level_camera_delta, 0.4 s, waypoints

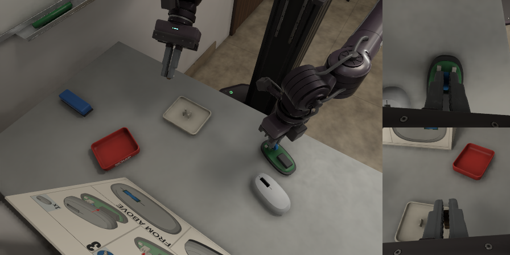R -66 452 451, -27 64 -72, -94 0 35, 7. L 211 552 302, 0 100 0, 86 0 52, 7. Camera 595, -1 85 53, 100 1 0

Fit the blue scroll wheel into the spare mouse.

R500500500500500500493 L500503499500500500493
